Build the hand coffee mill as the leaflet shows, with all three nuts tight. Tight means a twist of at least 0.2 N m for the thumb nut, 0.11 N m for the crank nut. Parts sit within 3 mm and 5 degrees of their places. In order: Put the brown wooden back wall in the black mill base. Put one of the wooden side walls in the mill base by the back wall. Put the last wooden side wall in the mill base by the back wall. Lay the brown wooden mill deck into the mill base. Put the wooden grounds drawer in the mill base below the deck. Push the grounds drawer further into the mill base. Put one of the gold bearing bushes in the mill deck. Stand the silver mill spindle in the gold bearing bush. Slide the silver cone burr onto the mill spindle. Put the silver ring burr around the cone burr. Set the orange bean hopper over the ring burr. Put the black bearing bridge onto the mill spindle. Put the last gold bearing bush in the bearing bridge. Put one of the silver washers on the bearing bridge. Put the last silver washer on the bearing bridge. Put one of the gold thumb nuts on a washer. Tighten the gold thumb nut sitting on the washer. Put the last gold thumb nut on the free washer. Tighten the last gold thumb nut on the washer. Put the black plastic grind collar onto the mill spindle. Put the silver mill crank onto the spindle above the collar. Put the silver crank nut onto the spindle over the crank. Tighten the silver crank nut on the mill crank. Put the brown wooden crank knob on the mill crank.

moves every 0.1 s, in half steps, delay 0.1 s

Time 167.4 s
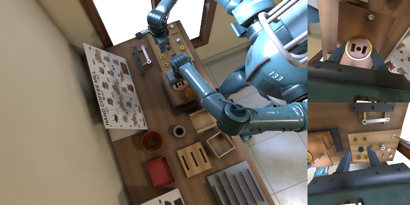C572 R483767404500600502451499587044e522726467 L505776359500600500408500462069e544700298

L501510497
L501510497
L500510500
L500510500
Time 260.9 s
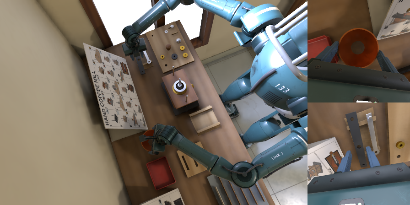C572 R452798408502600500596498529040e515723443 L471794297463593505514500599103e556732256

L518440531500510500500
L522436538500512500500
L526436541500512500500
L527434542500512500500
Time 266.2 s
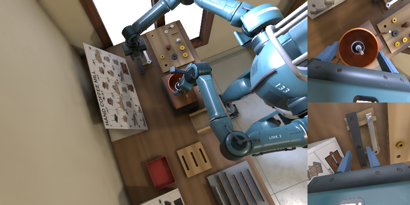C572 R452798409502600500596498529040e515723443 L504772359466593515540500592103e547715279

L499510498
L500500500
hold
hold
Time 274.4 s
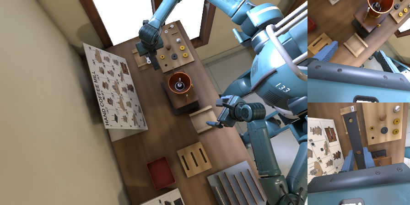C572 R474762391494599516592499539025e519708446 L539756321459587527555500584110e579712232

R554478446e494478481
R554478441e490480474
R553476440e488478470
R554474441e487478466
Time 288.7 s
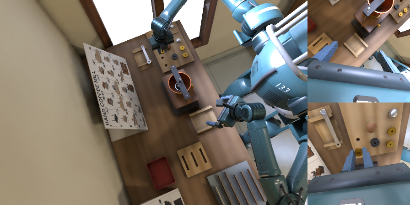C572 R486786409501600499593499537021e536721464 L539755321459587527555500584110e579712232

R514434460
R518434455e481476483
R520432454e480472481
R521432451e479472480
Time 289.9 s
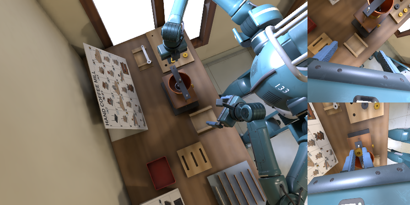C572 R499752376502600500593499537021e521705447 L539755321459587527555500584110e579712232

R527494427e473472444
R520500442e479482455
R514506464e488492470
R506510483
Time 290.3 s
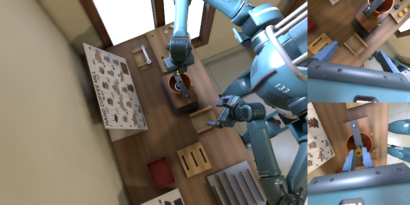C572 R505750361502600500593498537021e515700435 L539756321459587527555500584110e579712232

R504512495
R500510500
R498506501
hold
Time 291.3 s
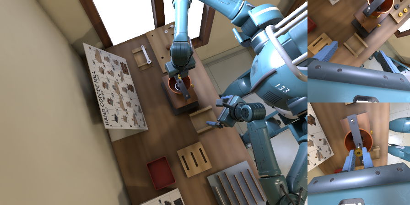C572 R506753359502600499593499537021e514700434 L539755321459587527555500584110e579712232

hold
R500504500
R500506500
R500508500
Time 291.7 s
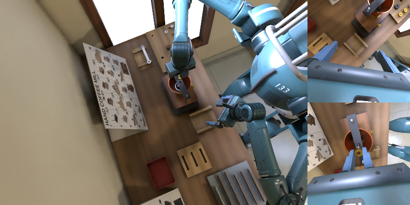C572 R506754359502600499593499537021e514700434 L539755321459587527555500584110e579712232

R500508500
R500508500
R500508500
R500510500
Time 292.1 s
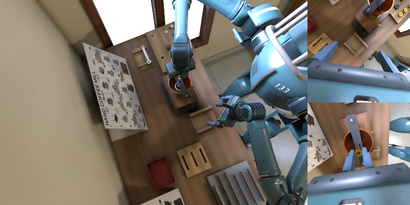C572 R506756359502600500593499537021e514701434 L539755321459587527555500584110e579712232

R500508500
R500508500
R500508500
R498510501
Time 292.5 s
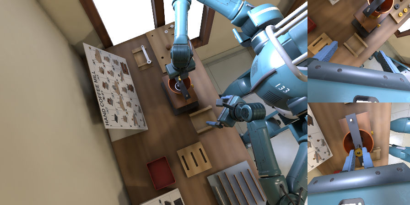C572 R506758359502600499593499537021e514702434 L539755321459587527555500584110e579712232

R500510500
R500510500
R500510500
R500510500
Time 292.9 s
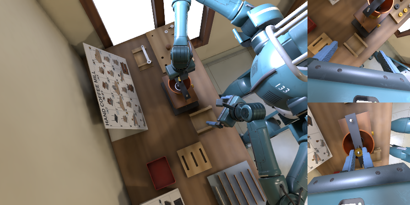C572 R506760359502600499593499537021e513703434 L539755321459587527555500584110e579712232

R499510503
R499508503
R500510500
R502510499
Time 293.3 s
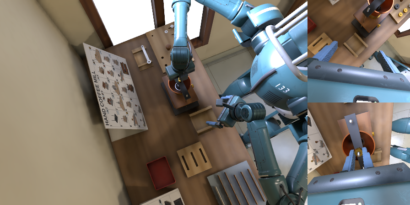C572 R506762359502600499593499537021e513704434 L539755321459587527555500584110e579712232

R502510499
R502510499
R501510497
R499508498
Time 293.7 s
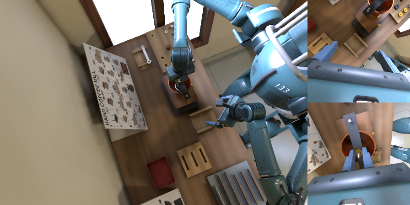C572 R506764359502600500593498537021e513705434 L539755321459587527555500584110e579712232

R500500500
hold
hold
hold
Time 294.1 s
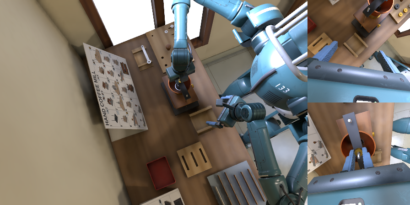C572 R506764359502600500593499537021e513705434 L539756321459587527555500584110e579712232

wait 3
R499500498
hold
R499500498
hold
hold
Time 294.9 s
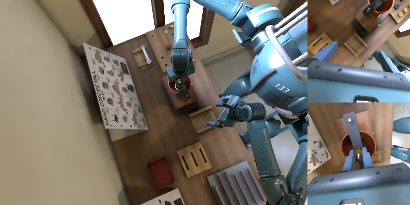C572 R506764359502600499593499537021e513705434 L539755321459587527555500584110e579712232

R500504500
R500506500
R500506500
R500506500
R500508500
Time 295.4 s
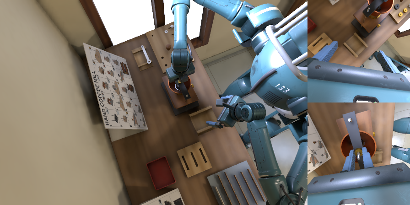C572 R506765359502600499593499537021e513705434 L539755321459587527555500584110e579712232

R498508501
R498506501
hold
R498506501
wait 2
R500500500
hold
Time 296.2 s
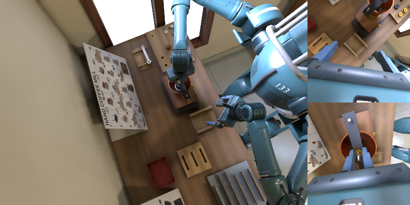C572 R506766359502600499593499537021e512706434 L539755321459587527555500584110e579712232

hold
hold
R500500500500500500515
R500500500500500500509
hold
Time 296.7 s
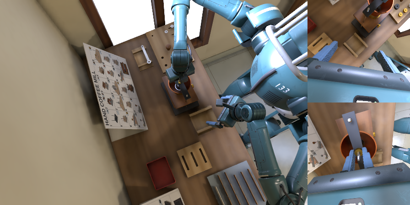C572 R506766359502600499593499537021e512706434 L539755321459587527555500584110e579712232

hold
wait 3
R500496500
R500484500
R500470500
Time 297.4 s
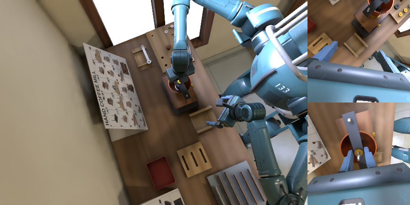C572 R506766359502600500593499537030e512706434 L539755321459587527555500584110e579712232

R502460503
R500456509
R495462524
R488472544500502500500
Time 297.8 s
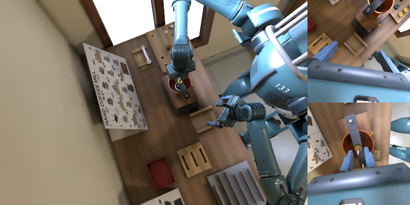C572 R506758360502600499593499537030e514703435 L539755321459587527555500584110e579712232

R486492564502504499500
R485508575503504501500
R484518585e541522564
R483518588503502501500
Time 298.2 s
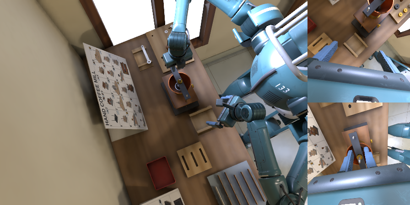C572 R503756372501600500594499535030e519706445 L539755321459587527555500584110e579712232

R485512587503504501500
R487512581504504500500
R486514580503504501500
R483522579503504501500
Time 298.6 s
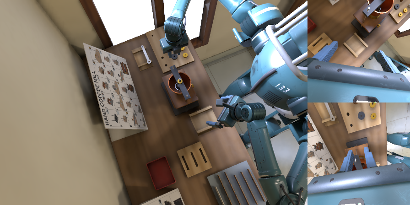C572 R500759391501600502594498533030e530712458 L539755321459587527555500584110e579712232

R485530578
R487538574503500501503
R488542571
R486542572
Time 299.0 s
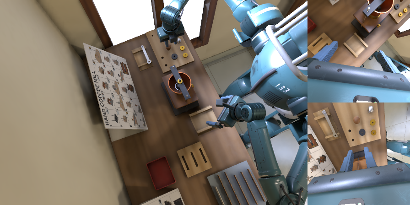C572 R496765408501600503595498532030e540719467 L539755321459587527555500584110e579712232

R487542574500500500495
R488540576500500500494
R491540577
R493540576
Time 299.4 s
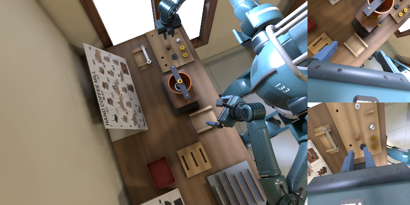C572 R494774424501600503595498532027e550724472 L539755321459587527555500584110e579712232

R490540575e536520511
R488542571
R489546557
R494550545
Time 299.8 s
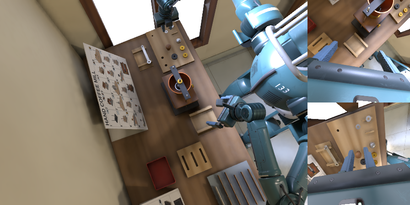C572 R491783440501600503595498532027e557727475 L539756321459587527555500584110e579712232

R496550537
R497548532
R498544524
R498540517
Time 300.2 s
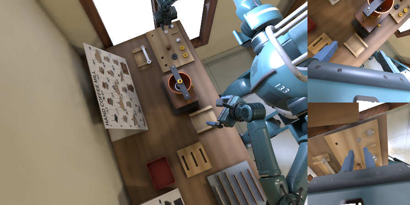C572 R490794449501600503595498532027e559727476 L539755321459587527555500584110e579712232

R498532508
R499528503
R500524500
R501522502
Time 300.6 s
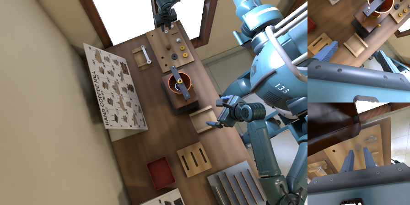C572 R490802451501600503595498532027e558727475 L539755321459587527555500584110e579712232

R500518500
R500512500
hold
hold
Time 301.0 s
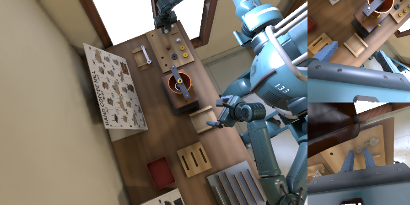C572 R490806452501600503595498532027e557727475 L539755321459587527555500584110e579712232

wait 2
R498502501
R498504501
R498504501
R500504500
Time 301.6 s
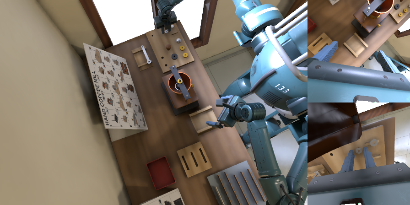C572 R490806452501600503595498532027e556727475 L539755321459587527555500584110e579712232

R500504500
R500506500
R500506500
R500504500
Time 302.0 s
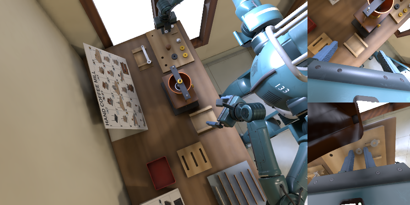C572 R490807452501600503595498532027e556727475 L539755321459587527555500584110e579712232

R499504503
hold
R500500500
hold
hold
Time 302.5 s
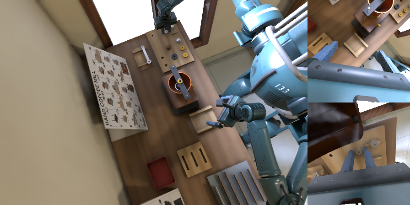C572 R490808452501600503595498532027e556727475 L539756321459587527555500584110e579712232

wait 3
R499500503
R499502503
R500502500500500500497
hold
R500502500500500500497
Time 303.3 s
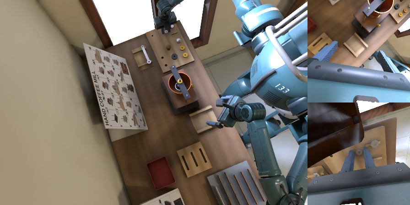C572 R490808452501600503595499532024e556727475 L539755321459587527555500584110e579712232

hold
R501502502500500500497
hold
R500502500500500500497
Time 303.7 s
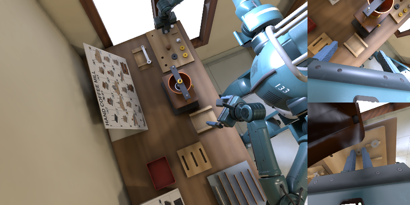C572 R490808452500600503595499532018e556727475 L539755321459587527555500584110e579712232

hold
R500502500500500500497
hold
hold
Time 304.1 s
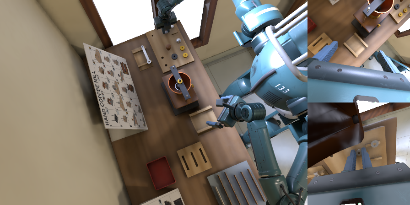C572 R490808452501600503595499532016e556727475 L539755321459587527555500584110e579712232

R500500500
R502498499
R502496499
R502492499
R500490500
R499490498
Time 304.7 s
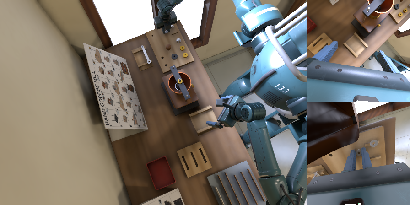C572 R490807452501600503595498532016e557727475 L539755321459587527555500584110e579712232

R499492498
R500494500
hold
hold
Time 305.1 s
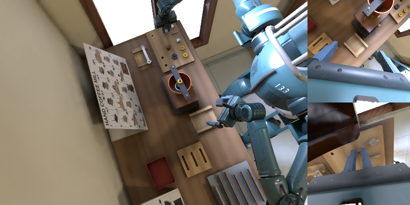C572 R490805452500600503595499532016e557727475 L539755321459587527555500584110e579712232

hold
R500492496
R500480491
R501462486
R502448480
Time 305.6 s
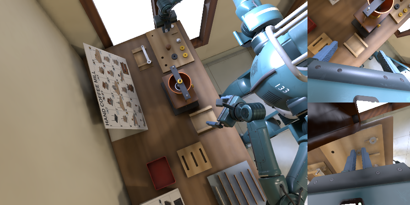C572 R490803451500600503595499532016e557727475 L539755321459587527555500584110e579712232

R501438474
R501432469
R504432468
R505432465
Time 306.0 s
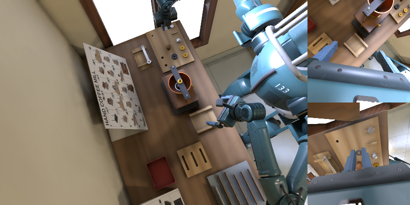C572 R490790446500600503595499532016e558727476 L539755321459587527555500584110e579712232

R507440457
R509450447
R508460433500498500500
R507466424500496500500
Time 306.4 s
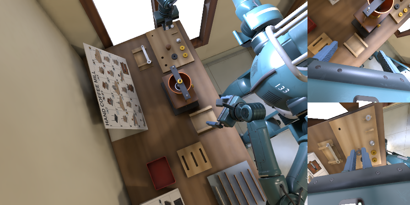C572 R492777436500600503595499532016e556726475 L539755321459587527555500584110e579712232

R508468422
R510468425499498498500
R513468421499498498500
R512466420500498500500
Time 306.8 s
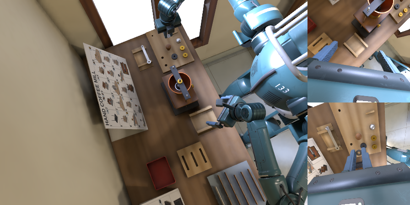C572 R494769419500600503594499534016e547723471 L539755321459587527555500584110e579712232

R512464420500496500500e449474467
R513462421e450468464
R513464421e449468460
R514470420500498500500e450472457
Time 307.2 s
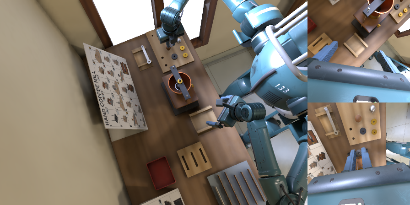C572 R497761402500600503593499536016e535718464 L539755321459587527555500584110e579712232

R518478418e452472452
R520484417e453472446
R520486415
R520486415
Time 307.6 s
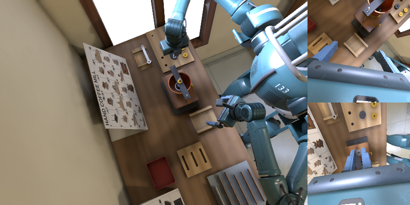C572 R500756384500600504593499537016e524711453 L539756321459587527555500584110e579712232

R522486414
R524488413
R522494418
R524500424e474478434
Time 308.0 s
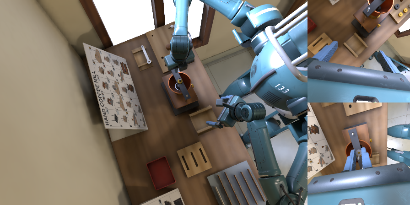C572 R505753365500600504593498536016e515706437 L539755321459587527555500584110e579712232

R522508430
R522512434
R521514440
R518514451
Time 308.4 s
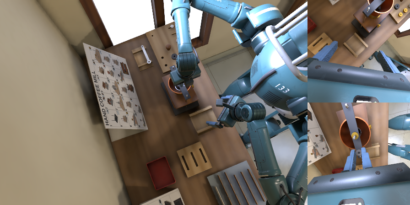C572 R510754349500600504593498537016e509702422 L539756321459587527555500584110e579712232

R512520468
R505526485
R501524497
R500518500
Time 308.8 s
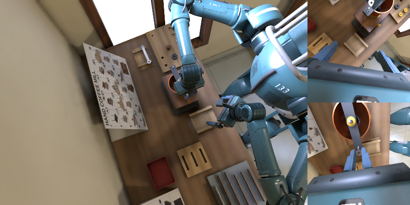C572 R513759342500600504593498536016e507704415 L539756321459587527555500584110e579712232

R498512501
R498508501
hold
hold
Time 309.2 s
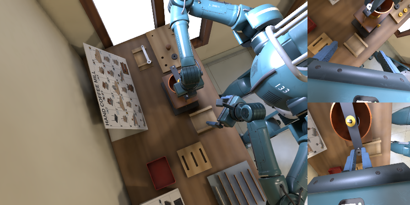C572 R513762342500600503593498537016e507705415 L539755321459587527555500584110e579712232

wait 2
R501500502
R501502502
R498504501
hold
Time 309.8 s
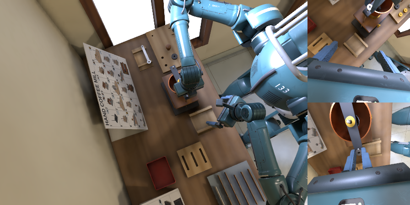C572 R513762342500600503593499537016e507705415 L539755321459587527555500584110e579712232

R498504501
hold
R500502500
hold
